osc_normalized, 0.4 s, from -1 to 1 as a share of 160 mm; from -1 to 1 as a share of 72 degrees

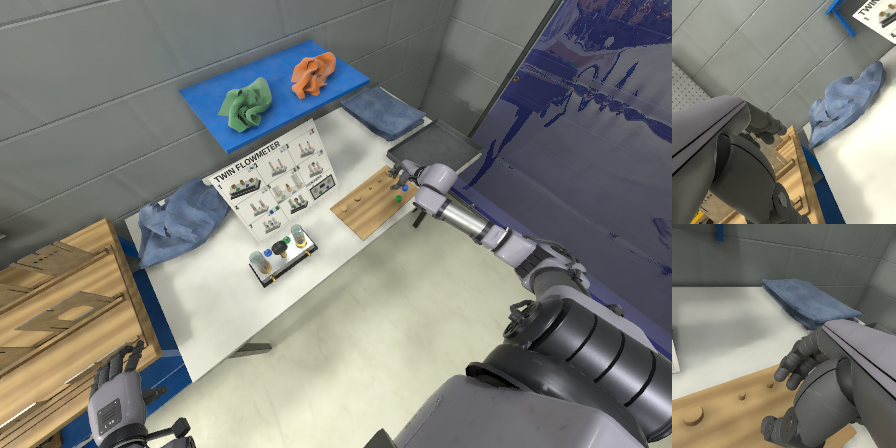R 491 -542 950, 33 23 -91, 70 -71 7, 37, tips 15 21 124, 23 73 125, 5 73 125, -11 40 66, -27 38 60. L 433 321 1016, 48 6 -88, -88 8 -47, 96, tips 15 12 123, 26 -105 124, 5 -106 125, -16 -106 122, -40 -102 103. Base. Head -39 62. Camera 210 -40 1614, 36 -29 -88, -63 -78 0

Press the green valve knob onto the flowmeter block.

[-0.112, -0.194, -0.284, -0.085, 0.060, 0.186, 0.22, 0.000, 0.000, 0.000, 0.000, 0.000, 0.000, 0.000, 0.000, 0.000, 0.000, 0.000, 0.000, 0.000, 0.000, 0.000, 0.000, 0.000, 0.000, 0.000, 0.000, 0.000, -1.00, 0.000, 0.000, 0.000, 0.000, 0.000, 0.000, 0.000, 0.000, 0.000, 0.000, 0.000, 0.000, 0.000, 0.000, 0.000, 0.000, 0.000, 0.000, 0.000, 0.000]
